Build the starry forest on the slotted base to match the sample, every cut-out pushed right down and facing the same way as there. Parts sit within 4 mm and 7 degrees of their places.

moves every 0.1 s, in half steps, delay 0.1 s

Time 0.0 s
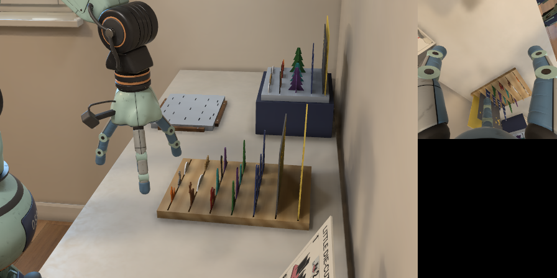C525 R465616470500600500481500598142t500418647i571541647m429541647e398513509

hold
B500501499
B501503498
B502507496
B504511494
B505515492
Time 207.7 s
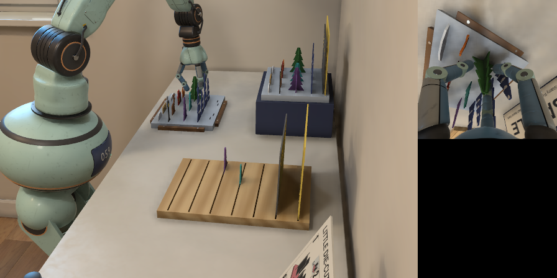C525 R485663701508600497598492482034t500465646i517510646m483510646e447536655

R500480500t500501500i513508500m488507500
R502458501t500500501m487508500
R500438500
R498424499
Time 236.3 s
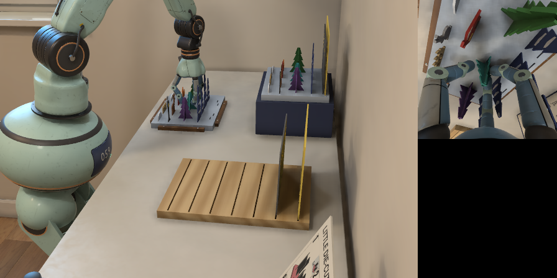C525 R481666678499600500599501486025t500467646i513507644m488507644e449531643

Ri503502502m495503503
Rm498501503
Ri500500502
hold
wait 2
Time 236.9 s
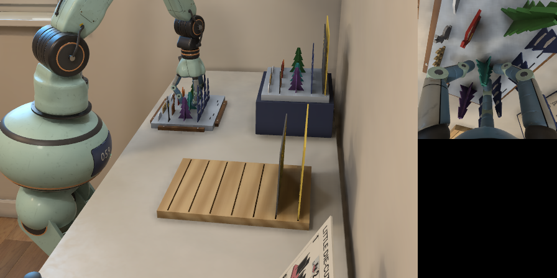C525 R481666678499600500599501486033t500467646i517510647m483510647e449531643

R500482500
R499460502
R499438502
R501424498
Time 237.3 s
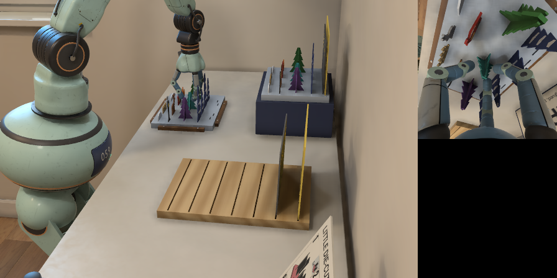C525 R481660678500600500599500486033t500467646i517510647m483510647e447529641

R506420490
R510422477
R513432451
R520446428500500500500
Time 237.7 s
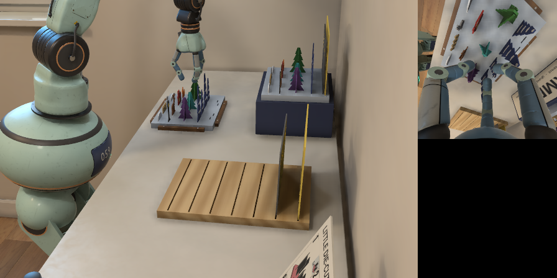C525 R482643675500600500599500486033t500467646i517510647m483510647e438521633

R525462410
R527476402
R532486398
R535494401
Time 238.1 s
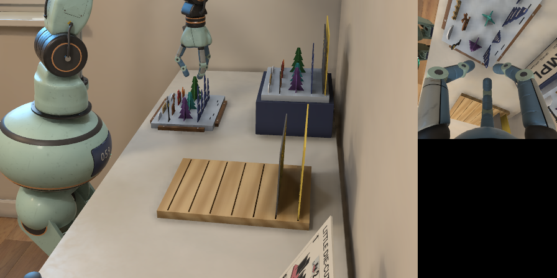C525 R488635654500600501599500486033t500467646i517510647m483510647e432516622

R534496403497502500500
R534494400
R535494398
R539496399498502499500
